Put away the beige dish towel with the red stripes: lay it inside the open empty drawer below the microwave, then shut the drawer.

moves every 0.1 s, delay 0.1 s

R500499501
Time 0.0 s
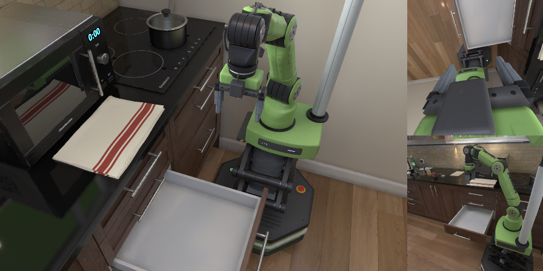C545 R527639410500600500406500535094e557605463

R497500503500502500500
R491501507499504501497
R482503513499508502500
R473506519498513503497
R466508522498516504500
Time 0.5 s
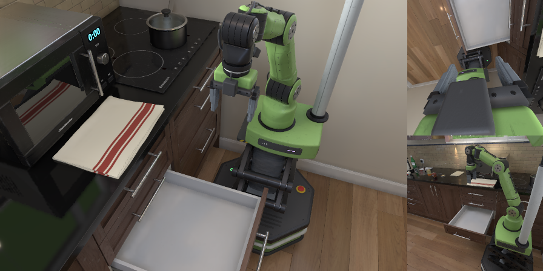C545 R522640413498600499410499543087e556604464

R463508524498518504500
R462509525498518504500
R462509525498518504495
R462508526498518504500
R462508525498518504497
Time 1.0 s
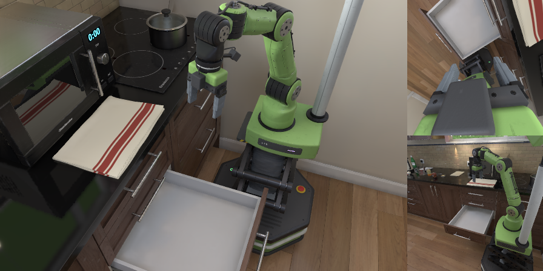C545 R503645425491600497428495569082e555603470

R462509525498518504500
R462509525498518505497
R462509526498518505500
R463508526498518505500
R462508526498518504500
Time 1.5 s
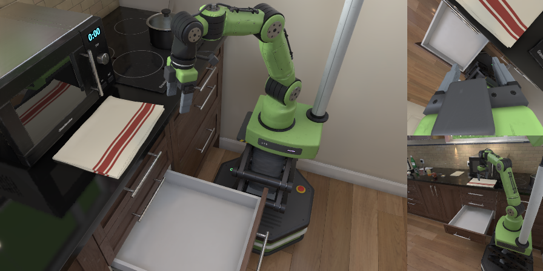C545 R483651438483599498454494589077e549604471

R462508525498518504495
R463510525499518504500
R464510524499518505497
R466511523498518505500
R467513522498518505500
